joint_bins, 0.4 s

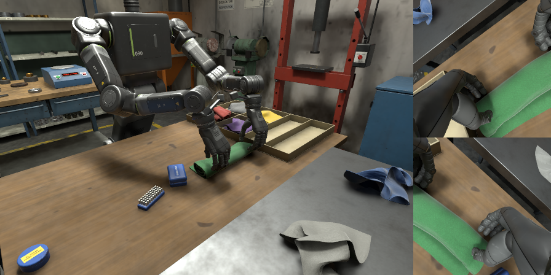R joints 47 7 -32 61 29 -83 21, 564 -94 862, -38 9 -92, 92 12 -36, 34, tips 15 22 124, 21 71 125, 4 72 125, -12 72 121, -28 74 110. L joints 48 7 -35 60 31 -81 23, 567 88 858, -37 -10 -92, -93 11 36, 34, tips 15 -22 124, 21 -71 125, 4 -71 125, -13 -72 122, -27 -74 109. Torso joints 371. Base. Camera 1051 -616 1272, -64 64 -42, 71 70 -2

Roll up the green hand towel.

124 125 127 114 126 143 123 91 128 128 128 128 128 128 128 128 128 128 128 128 128 128 128 125 125 127 113 126 143 123 92 128 128 128 128 128 128 128 128 128 128 128 128 128 128 128 128 128 128 128
